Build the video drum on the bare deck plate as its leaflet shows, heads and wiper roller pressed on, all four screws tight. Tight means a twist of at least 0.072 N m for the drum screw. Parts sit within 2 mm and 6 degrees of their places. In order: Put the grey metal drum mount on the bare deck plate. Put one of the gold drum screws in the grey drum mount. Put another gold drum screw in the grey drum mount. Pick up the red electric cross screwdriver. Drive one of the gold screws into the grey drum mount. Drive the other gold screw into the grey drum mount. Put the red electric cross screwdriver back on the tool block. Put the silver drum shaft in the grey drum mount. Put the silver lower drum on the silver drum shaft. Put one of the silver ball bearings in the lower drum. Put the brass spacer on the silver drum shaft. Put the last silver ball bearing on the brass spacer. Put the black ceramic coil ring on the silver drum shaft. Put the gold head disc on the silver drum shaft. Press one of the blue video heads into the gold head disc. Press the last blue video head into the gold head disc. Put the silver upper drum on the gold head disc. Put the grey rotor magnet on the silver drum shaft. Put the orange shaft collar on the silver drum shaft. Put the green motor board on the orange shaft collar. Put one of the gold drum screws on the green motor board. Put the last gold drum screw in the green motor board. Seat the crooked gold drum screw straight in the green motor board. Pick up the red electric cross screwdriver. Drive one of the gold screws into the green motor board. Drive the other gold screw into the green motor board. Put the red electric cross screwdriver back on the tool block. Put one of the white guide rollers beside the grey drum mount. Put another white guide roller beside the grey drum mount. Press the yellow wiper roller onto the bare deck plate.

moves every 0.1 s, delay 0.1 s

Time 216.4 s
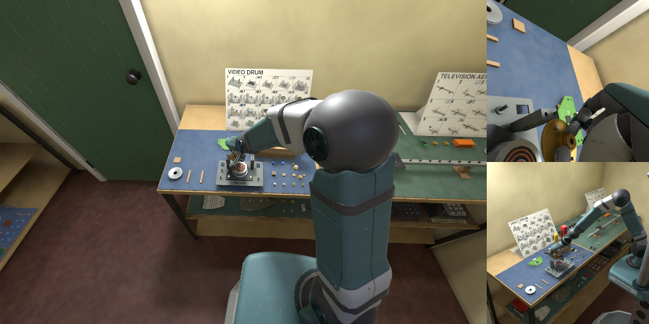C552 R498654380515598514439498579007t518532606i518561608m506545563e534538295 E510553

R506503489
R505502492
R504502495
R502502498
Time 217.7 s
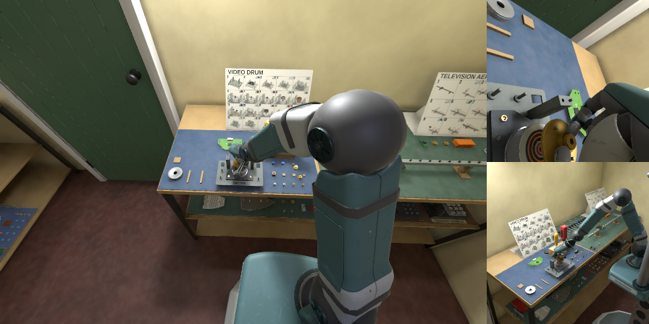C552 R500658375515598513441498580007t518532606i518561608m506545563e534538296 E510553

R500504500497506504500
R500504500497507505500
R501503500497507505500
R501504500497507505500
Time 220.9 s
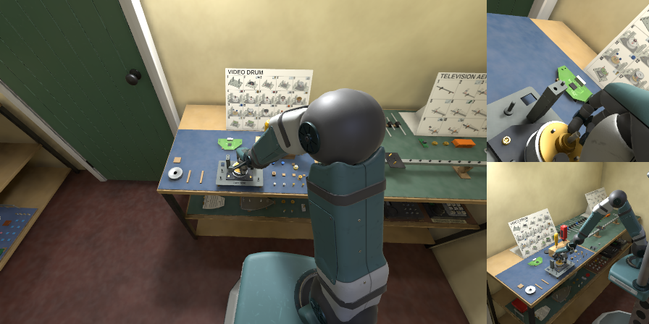C552 R500665375488599499480498598016t517525607i518569608m506543573e533541301 E510553

Ri499500500
hold
R500495499
R500488499
R500483500
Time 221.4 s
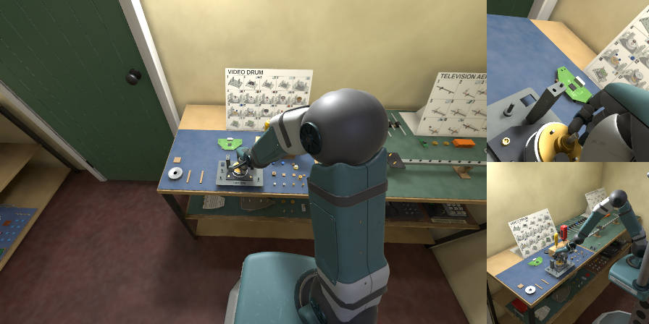C552 R500663374488599499480498598017t517525607i517569608m506544574e534540299 E510553

R500481500
R500486500
hold
hold
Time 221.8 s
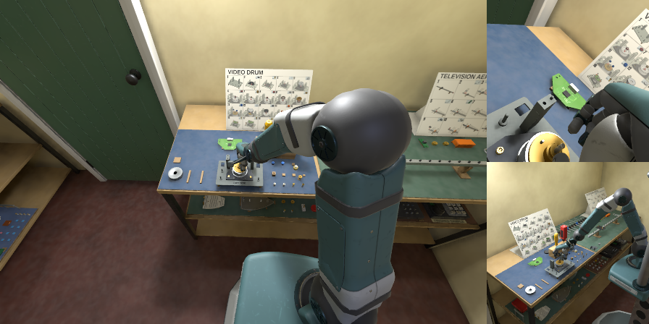C552 R500657374488599499480498598017t517525607i517569608m506544574e535538295 E510553

hold
Rt500499502i499502503
Rt501492510i498511512
Rt501479517i498524517
Rt500471514i499531511
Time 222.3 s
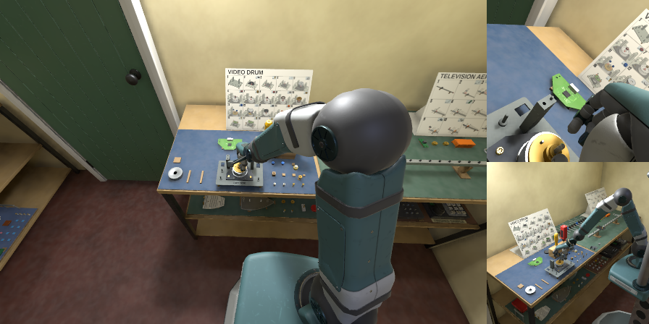C552 R500657374488599499480498598025t518520613i515577617m506544574e535538295 E510553

Rt500472506i501520504
Rt498483500i501511498
Rt498492499
hold
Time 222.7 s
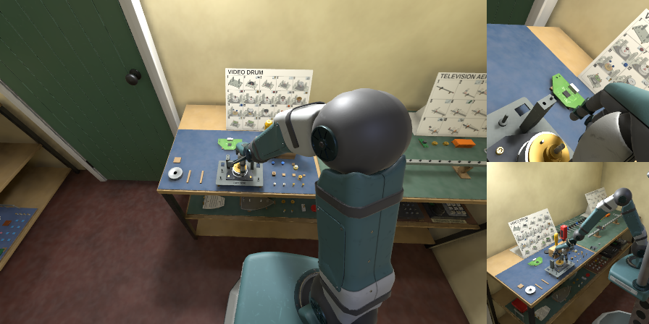C552 R500657374488599499480498598070t517489623i515604624m506544574e535538295 E510553

Ri500501500
hold
hold
R507494499500502500500t499504501i500497501
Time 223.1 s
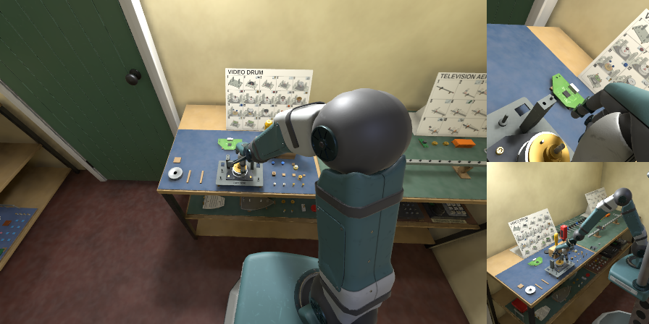C552 R500657374488599499480498598072t516488623i515606624m506544574e535538295 E510553

R515488498501504501500t499517502i500488502
R521483497502505502500
R524482497501506502500t500513500i500487500
R526482499501507501500t500509500i500489500
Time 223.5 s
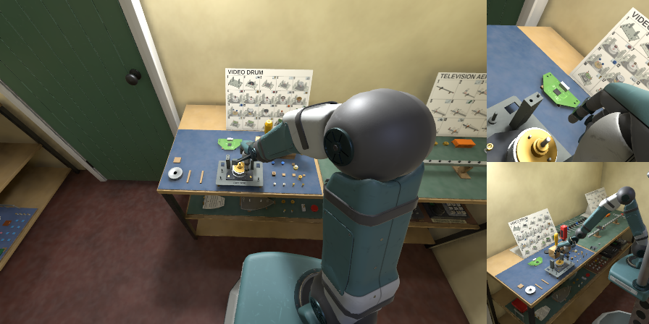C552 R506652374486599502486496599051t515503625i515594626m506544574e540534289 E510553

R527484501501507501500t500511500i500489500
R528485503502508501500t500513500i500488500
R528486505502508501500t500510500i500489500
R528488507502508501500t500509500i500488500
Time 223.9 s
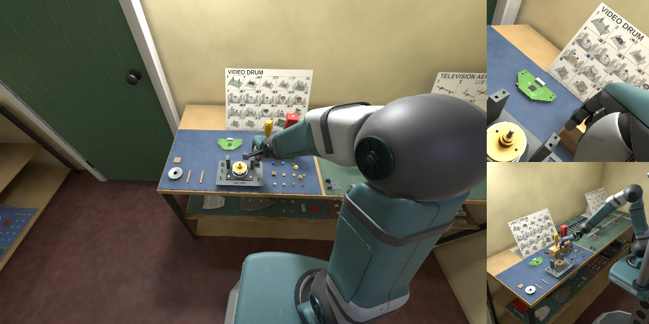C552 R517645374484599506497494600030t515516625i515579626m506544574e544532282 E510553

R528491509502508501500t500509500i500488500
R528496512502508501500t500509500i500494500
R527500514502508501500t500504500i500494500
R525507515502507501500t500500499i500498499
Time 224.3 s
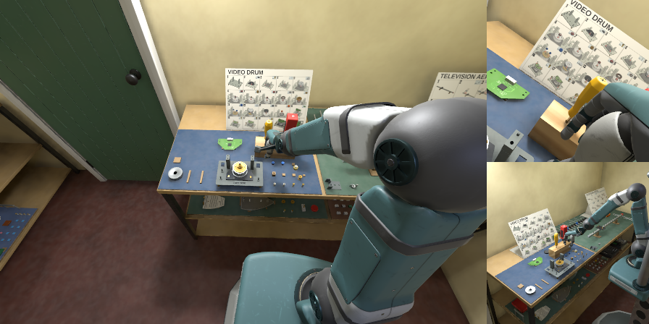C552 R528642378483598510509491599014t515526625i515567626m506544574e547532283 E510553

R523514515502506501500t501506498i501492498m500500499
R519521514502505501500t500501500i500499500m500500501
R515526513502504501500t501507499i501494499m500500499
R511529510502503500500t501512497i502488497m500500497
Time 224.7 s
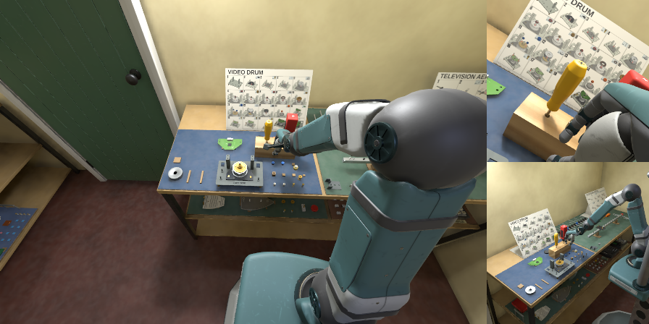C552 R536649385482597514517489598009t515529624i516563625m506544574e548535293 E510553

R509531507501502500500t500499500i499502500m500500501
R506531504m500500502
R503531502501501500500t499493502i498509502
R502525501
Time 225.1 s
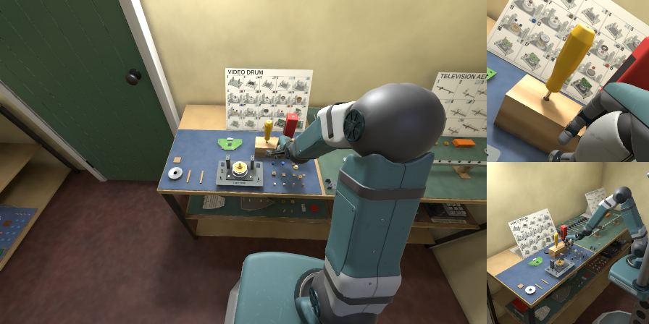C552 R539662387482597516520488597007t515531624i515562625m507544574e548542304 E510553

R501518501
R500509500
hold
hold
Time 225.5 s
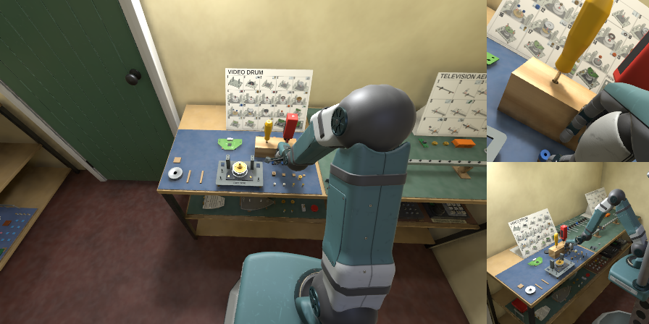C552 R540669388482597517520487597010t515529624i515564625m507544575e548545308 E510553

hold
R500502501500501501500
R499504501499502502500
R497507502499503504500
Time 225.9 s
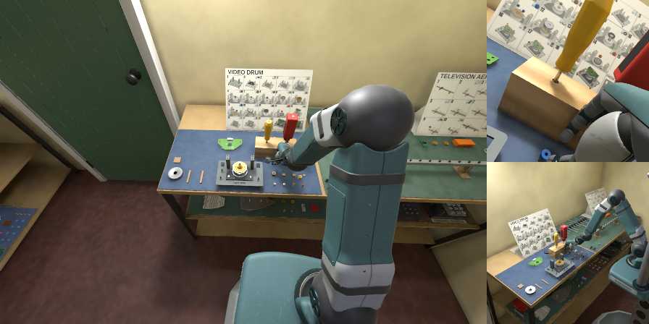C552 R539669388481597516522488597010t515529624i515564625m507544575e548545309 E510553

R497509502500504504500
R497508501500503504500
R498506501500502503500
R499507500
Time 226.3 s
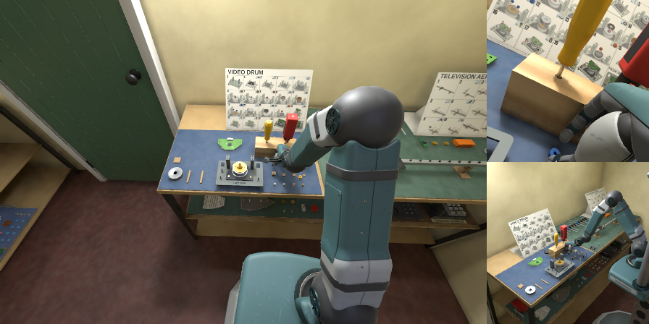C552 R538673389476596517527489596010t515529624i515564625m507544575e547548312 E510553

R500509500
R500507500
R501504500
hold
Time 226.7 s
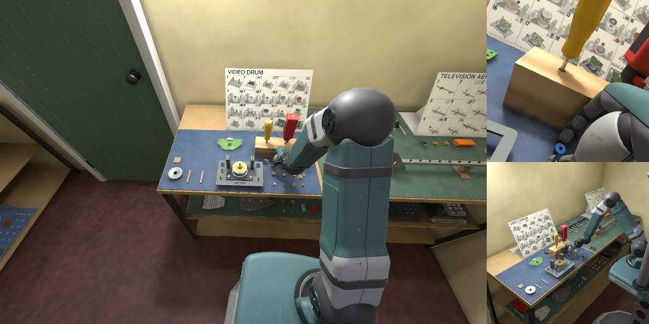C552 R538676389476596517527489596010t515529624i515564625m507544575e547549314 E510553

hold
R500500500t500506500i500496500
hold
Rt500505500i501496500
Rt500505500i501495500
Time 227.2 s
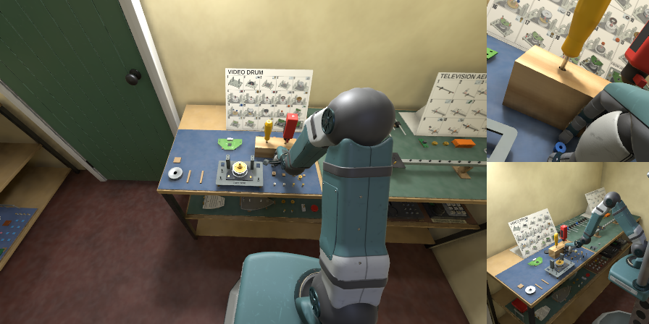C552 R538676389476596517527489596004t515534624i515561625m507544575e547549314 E510553

hold
Rt500501499i500499499
Rt500505498i500495498m500500498
Rt501509497i501491497m500500497
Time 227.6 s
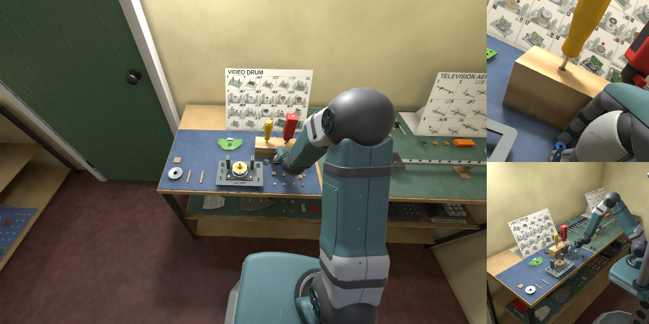C552 R538676389476596517527489596002t515535625i516559625m507544574e547549314 E510553

Rt501510497m500500497
Rt501510497i501491497m500500497
Rt501510497m500500497
Rm500500497
